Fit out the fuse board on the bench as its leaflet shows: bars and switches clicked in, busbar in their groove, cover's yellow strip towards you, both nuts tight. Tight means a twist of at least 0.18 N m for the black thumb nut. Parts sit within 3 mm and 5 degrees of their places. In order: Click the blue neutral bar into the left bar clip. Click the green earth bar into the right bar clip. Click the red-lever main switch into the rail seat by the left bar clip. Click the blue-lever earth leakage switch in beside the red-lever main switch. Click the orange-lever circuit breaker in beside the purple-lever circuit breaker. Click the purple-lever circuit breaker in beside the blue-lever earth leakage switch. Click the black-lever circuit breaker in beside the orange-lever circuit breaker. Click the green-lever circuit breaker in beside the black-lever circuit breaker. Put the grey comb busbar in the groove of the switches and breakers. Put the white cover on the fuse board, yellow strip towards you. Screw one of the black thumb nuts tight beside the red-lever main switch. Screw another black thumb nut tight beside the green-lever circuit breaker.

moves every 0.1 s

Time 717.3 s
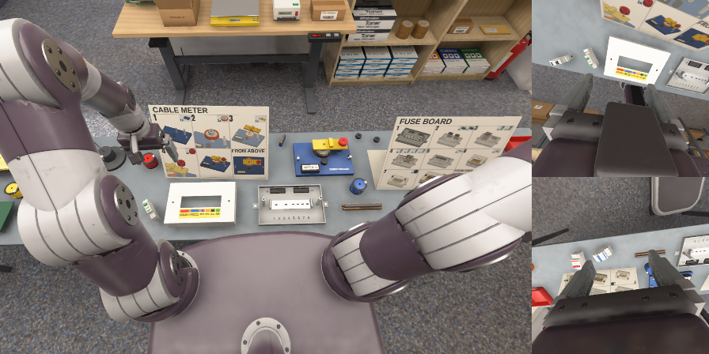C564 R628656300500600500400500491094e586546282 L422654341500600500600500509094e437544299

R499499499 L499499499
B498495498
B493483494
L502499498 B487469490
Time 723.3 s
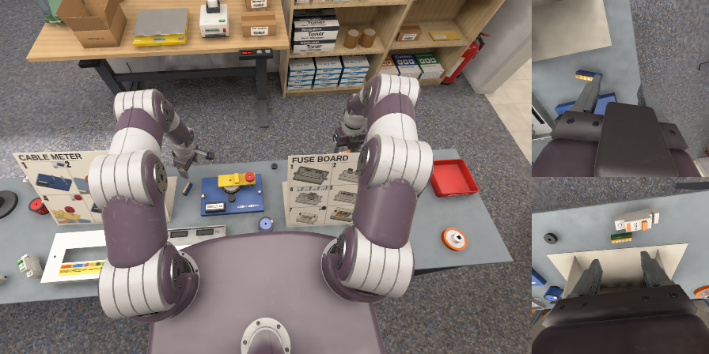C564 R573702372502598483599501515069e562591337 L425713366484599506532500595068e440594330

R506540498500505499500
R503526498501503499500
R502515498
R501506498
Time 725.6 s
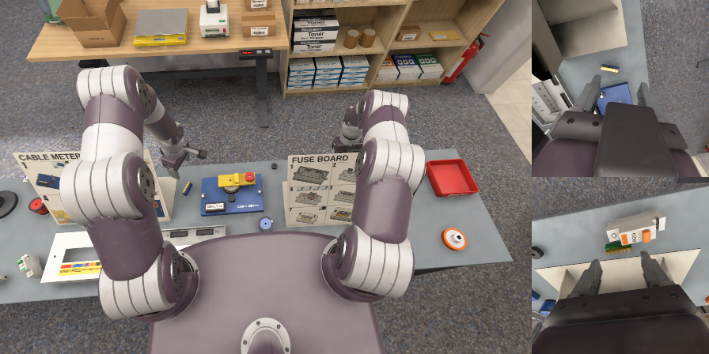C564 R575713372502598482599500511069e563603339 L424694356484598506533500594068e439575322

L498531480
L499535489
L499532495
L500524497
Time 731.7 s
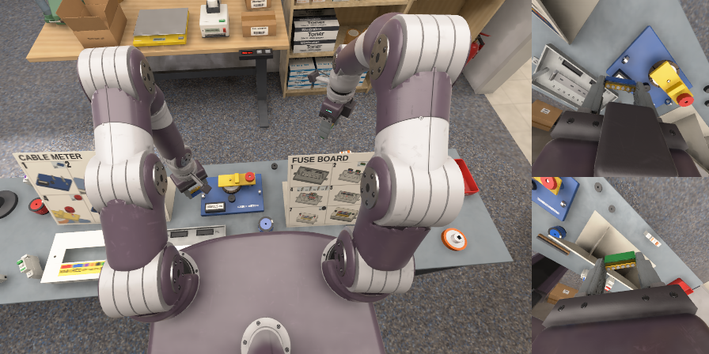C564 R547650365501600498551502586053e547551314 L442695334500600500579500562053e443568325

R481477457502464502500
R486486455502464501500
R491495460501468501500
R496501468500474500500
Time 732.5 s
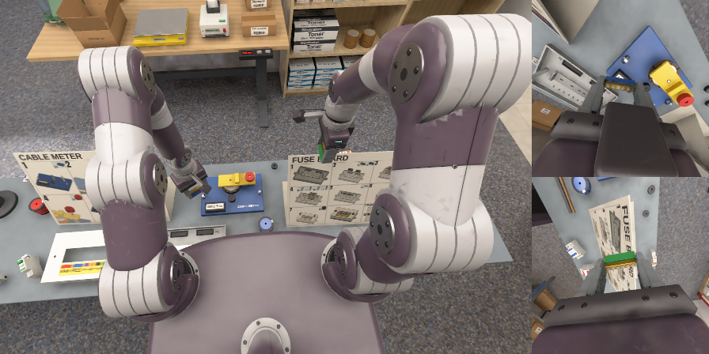C564 R542647344500600501490499600053e544539295 L442695335500600500579500562053e443568325

R500499498
hold
hold
B497506500
B491517499
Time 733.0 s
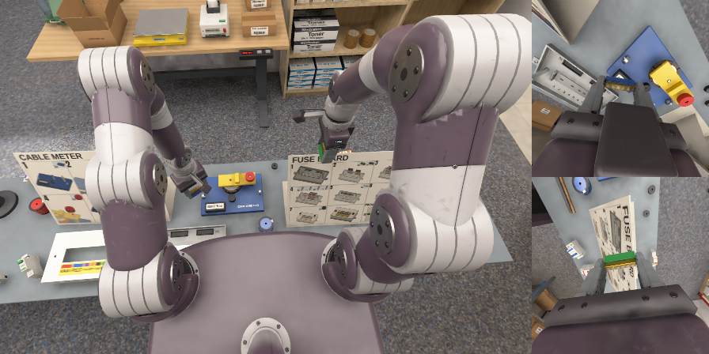C564 R541647343500600500490500600053e543539294 L441695334499600500579501562053e442568325

B485529499
B480539499
B475548499
B473553498
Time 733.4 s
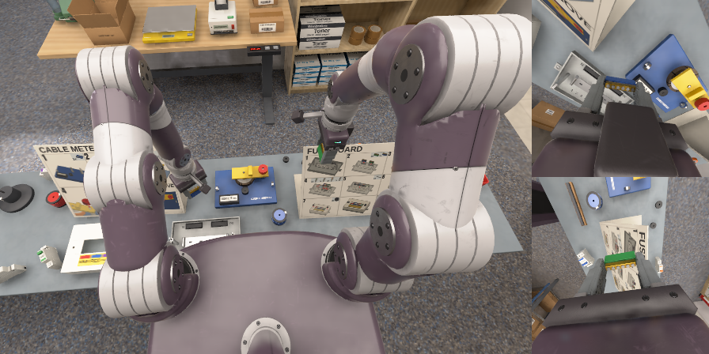C564 R541647343500600500490500600053e543539294 L441695334500600500579500562053e442568325

B472554498
B472554498
B474550498
B478543499
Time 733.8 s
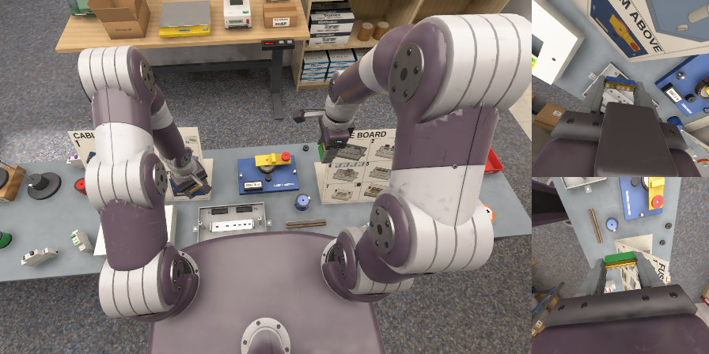C564 R542647344500600501490499600053e545539295 L442695335500600500579500562053e444568326

B483534499
B488523499
B494510500
hold
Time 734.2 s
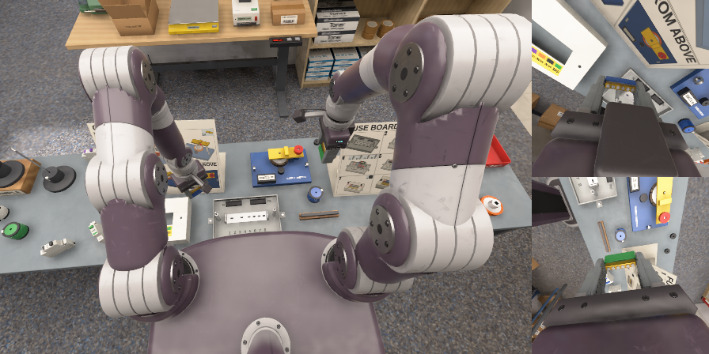C564 R543647344501600501490499600053e547540296 L443695335500600500579500562053e446568327

hold
hold
R497499498500499500500
R497498497
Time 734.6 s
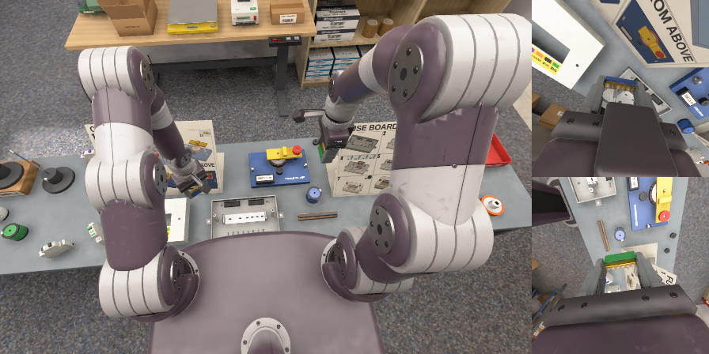C564 R541647343500600500490500599053e544540295 L441695335500600500579500562053e442568325

hold
hold
hold
hold
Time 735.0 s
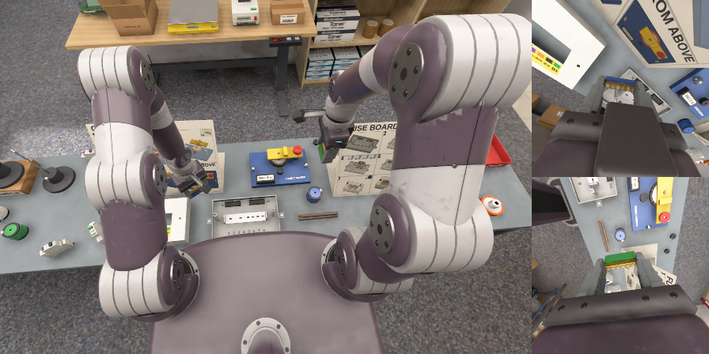C564 R542647344500600500489500599053e544540295 L442695335500600500579500562053e443568325

L505501499501502500500
L509504497502504500500
L513506496503506501500
L519510495504510501500
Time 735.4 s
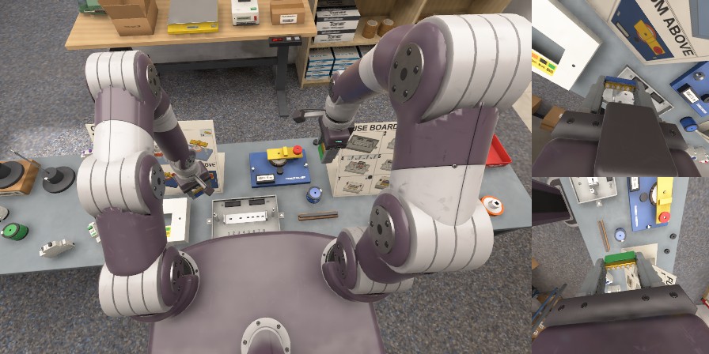C564 R542647343500600500489500599053e544540295 L445696335500600502582499557053e446570323

L527515493505515501500
L530517494505518502500
L534522494506521502500
L537528495506523502500
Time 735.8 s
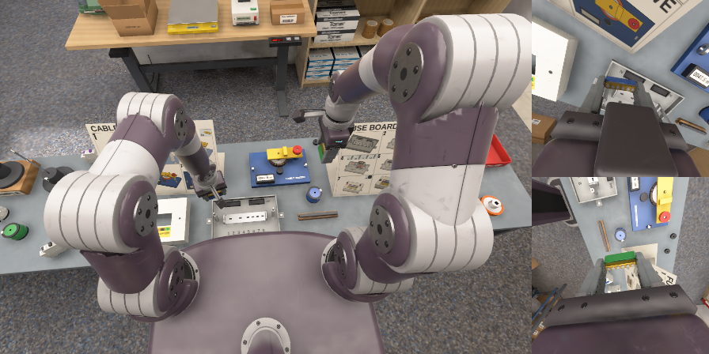C564 R542647344500600500489500599053e544540295 L458704334498599510594499534053e457580310

L532530495506520502500
Re500499500 L523529495504515502500e514534480
Re500499501 L513524496503509501500e508526491
Re500498500 L504517496e503517497
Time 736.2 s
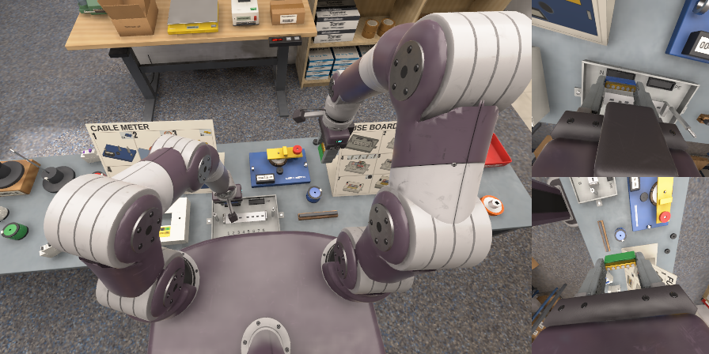C564 R542647344500600500489500599053e544539296 L468716334498598517599501511053e464594302

L500509497e500509499
Le499504501
hold
hold
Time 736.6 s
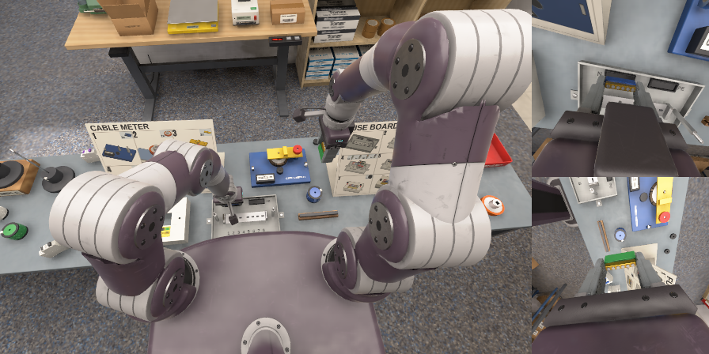C564 R542646344500600500489500599053e544539295 L469718333498598518599500511053e464596301

hold
L499501500
L498502501499501500500
L499503502
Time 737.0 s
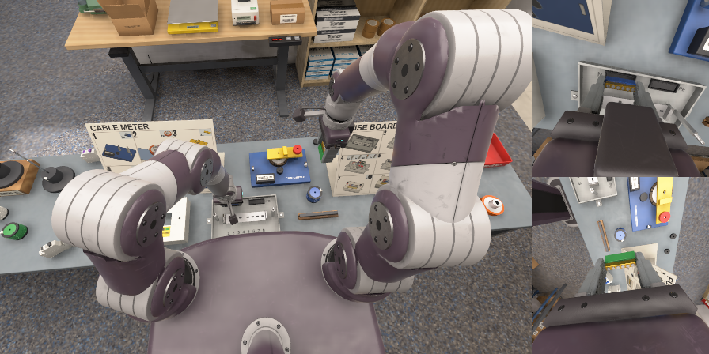C564 R542646344500600500489500599053e544539296 L468719333498598517599500510053e464596303

L500504500
L500504499
L500503499
L499504499
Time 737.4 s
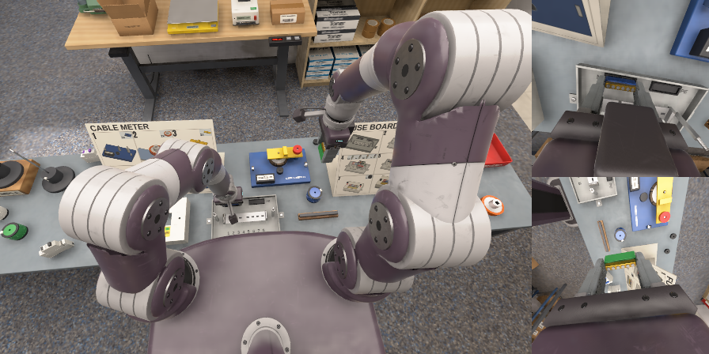C564 R542646344500600500489500599053e544539295 L468721334498599517600500510053e464598303

L499504498
L500504499
L500505499
L500506499
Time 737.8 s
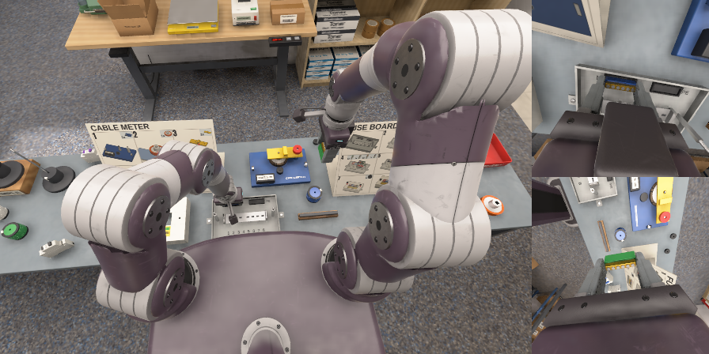C564 R542646344500600500489500599053e544539296 L468722335498598517600500510053e464599304

L500499499
hold
hold
hold
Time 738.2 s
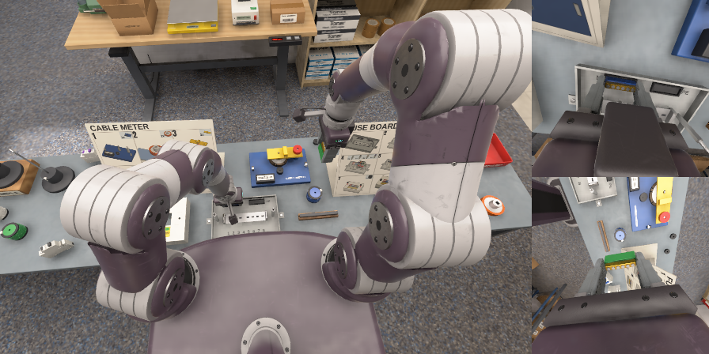C564 R542646344500600500489500599053e544539295 L468722334498599517600500510053e464599303

hold
hold
L500500499500500500515
L500500499500501500511
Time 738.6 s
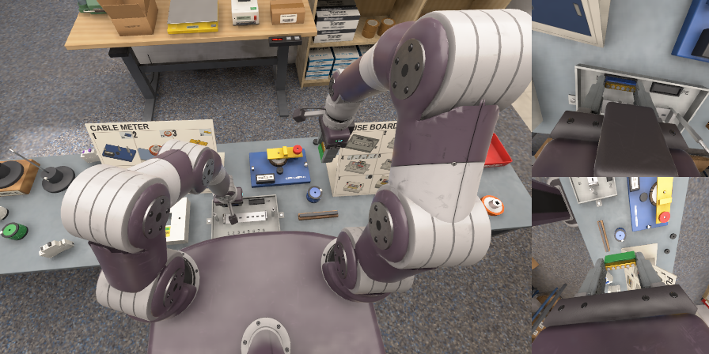C564 R542646344500600500489500599053e544539295 L468722334498599517600500510058e464599303

hold
hold
R498502498500498500500 L499495499
R495506497501494500500 L499488499
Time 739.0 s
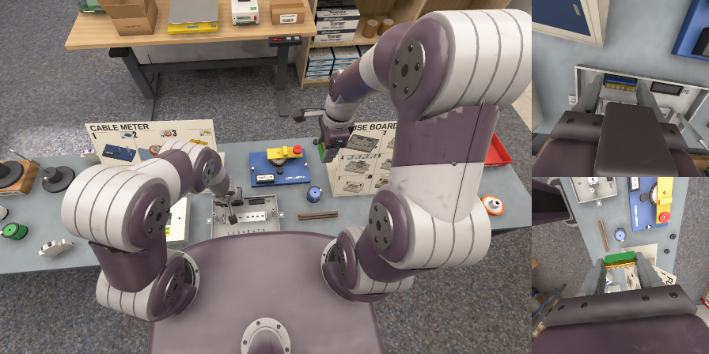C564 R541647344500600500488500599053e544539296 L468721334498599517600500509064e464598303

R489514496502487500500 L495480498499499500500
R481524495502481500500 L487471497498499500500
R473533495503475500500 L475465497496500500500
R466541495504470499500 L463463496493500500500
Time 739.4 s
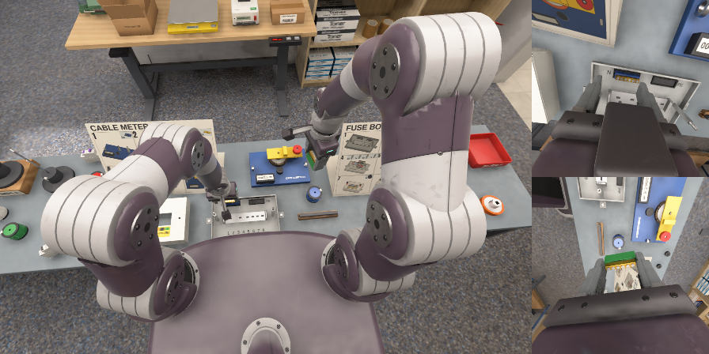C564 R534657342500600503462497592053e540543301 L462709334499599514600500510064e460586306

R463545494504468499500 L457466494491500500500
R462545493504468500500 L458473494492500500500
R463545493504468499500 L465479494493500500500
R462545492505467498500 L475485495495500500500
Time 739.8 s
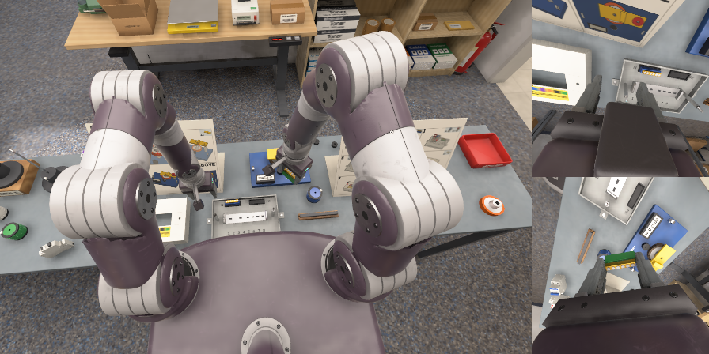C564 R518677340501600508424495564053e528556310 L446697331500600503600500509064e447570318

R461546492505466499500 L485491496496500500500
R462547491504465498500 L493496497
R465547492504467497500
R469547494504471497500
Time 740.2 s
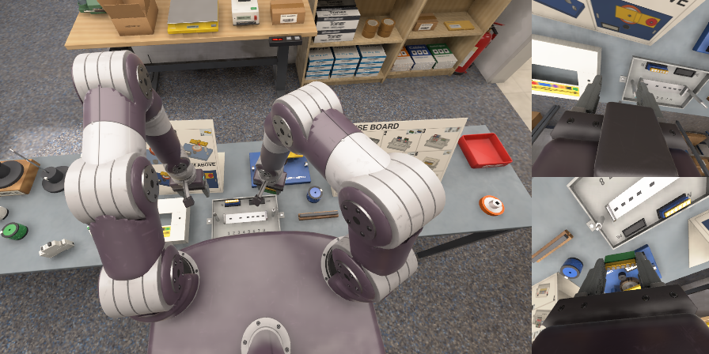C564 R502698337500599514402498519053e515576309 L442694331500600500600500509064e443568322

R474544496504476498500
R481538497503482499500
R488528498502489500500
R495519499
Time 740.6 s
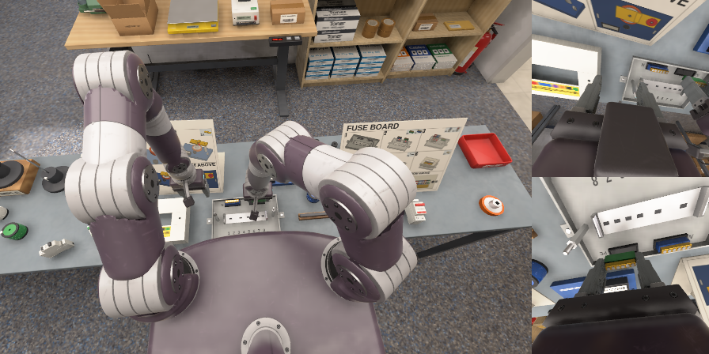C564 R493715335499599517400500491053e510593307 L442695331500600500600500509064e443568322

R499510499 L501499498
hold
hold
R501499499500499500500
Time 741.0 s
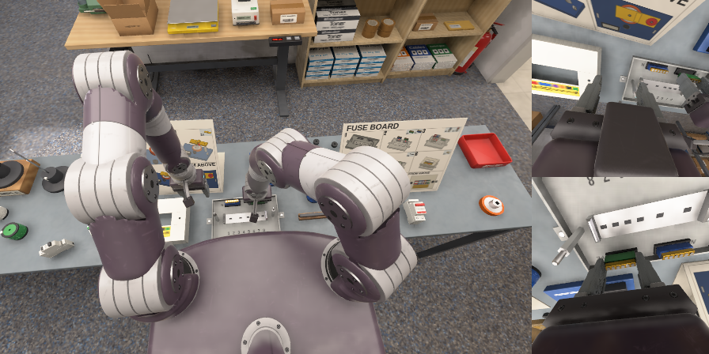C564 R493718335498598517400500490053e510596306 L442694331500600500600500509064e443568322

hold
hold
L502500499
hold
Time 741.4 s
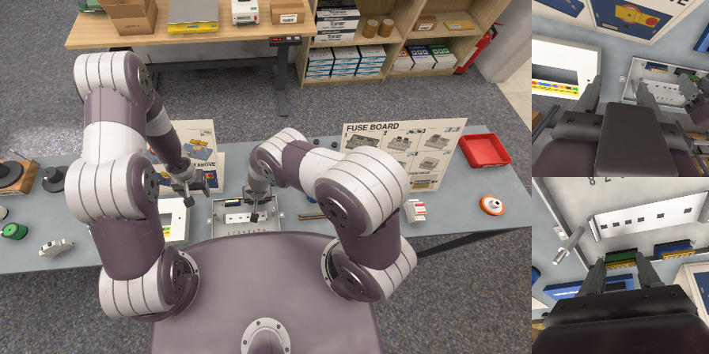C564 R493718335498598517401500490053e510596307 L442695331500600500600500509064e444568322

hold
hold
R500500500501500500500
R499501502502501500500
R499501504503501501500
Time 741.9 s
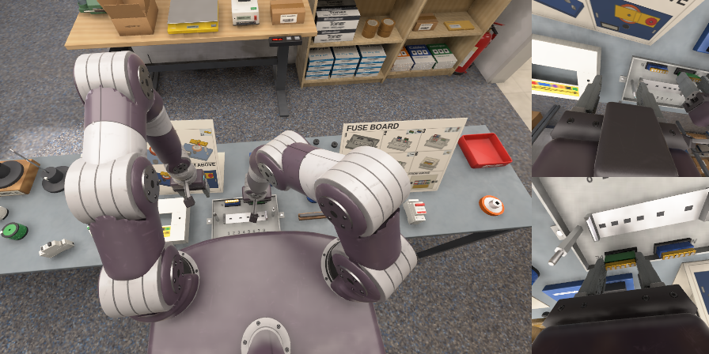C564 R493719336498598519400500490053e510597306 L442695331500600500600500509064e444568322

R500501502
R500503500
R501504499
R501504500
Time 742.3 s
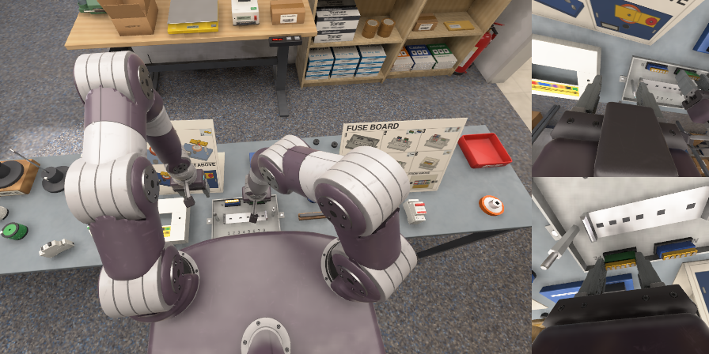C564 R492720337497598520400499490053e511599305 L442695331500600500600500509064e444568322

R501505500
R501505499
R501506499
R502508499
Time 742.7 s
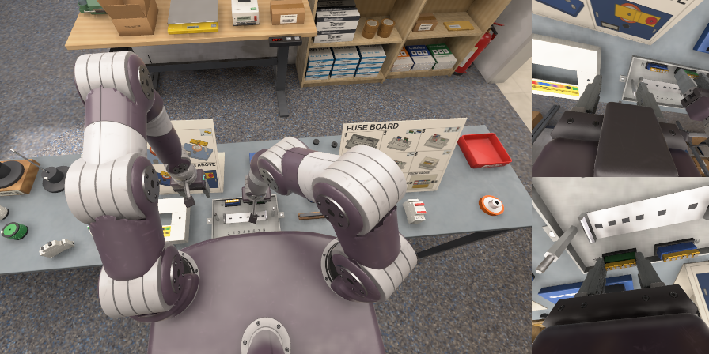C564 R492721338498598521400500491053e511601306 L442695331500600500600500509064e443568323

R501499499
hold
hold
hold
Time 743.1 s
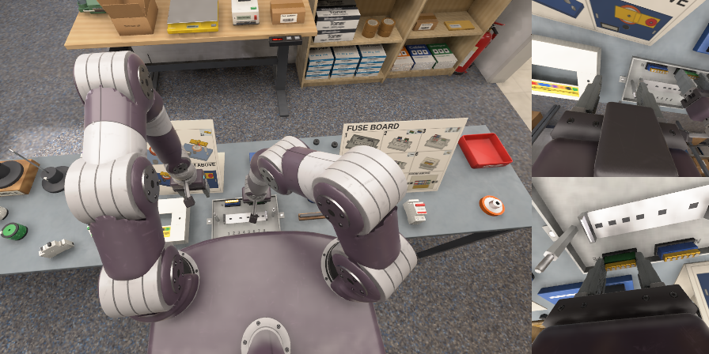C564 R492721337498598520400500491053e511600305 L442695331500600500600500509064e444568321

hold
hold
hold
hold
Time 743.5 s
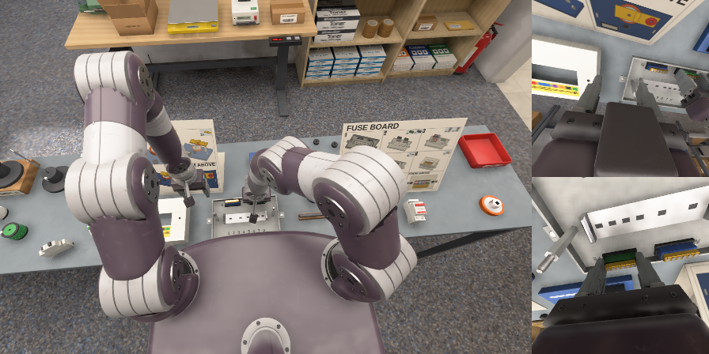C564 R492721337498598520400500491053e511600305 L442695331500600500600500509064e444568322

hold
R501500498
hold
R501502499
